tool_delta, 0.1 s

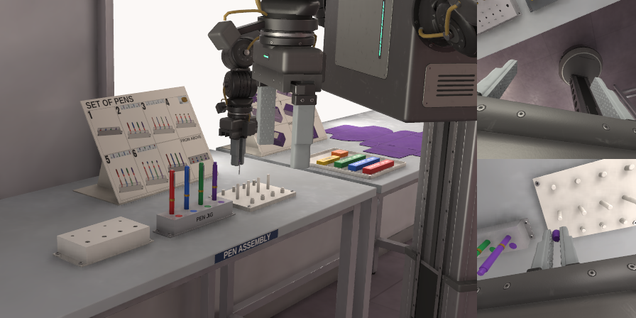R 13 482 1878, -1 100 0, 64 0 77, 11. L 58 194 836, 0 100 0, -29 0 96, 110. Base. Camera 1465, 1 25 97, 100 -3 0

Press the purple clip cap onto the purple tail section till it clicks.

R493460463500500500489 L500500500 B500500500
